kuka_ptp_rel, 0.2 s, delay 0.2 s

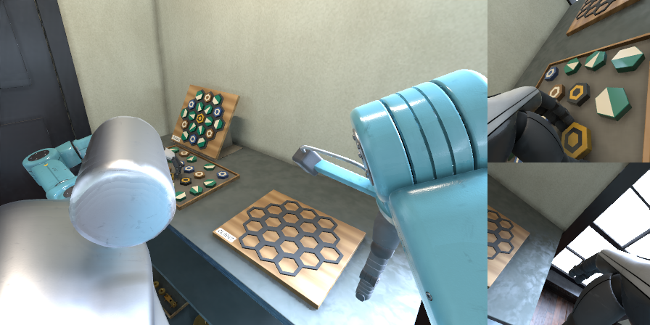R joints 155 59 -65 107 99 -115 50, 482 -297 296, 0 0 -100, 100 0 0, 96, tips 15 -12 123, 21 106 124, 4 106 125. L joints 124 110 -85 106 108 -70 -29, 457 524 24, 0 0 -100, -91 41 0, 54, tips 15 -12 125, 21 -81 126, 4 -81 125. Torso joints 31. Base. Camera 199 -374 550, 51 73 -46, 83 -56 3

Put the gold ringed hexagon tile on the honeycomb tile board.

L: GRIP(39.5)
L: SET_thumb({thumb_x 0.1, thumb_y -3.5, thumb_z 0.0})
L: SET_index({index_x 0.0, index_y 4.1, index_z 0.0})
L: SET_middle({middle_x 0.0, middle_y 2.9, middle_z 0.0})
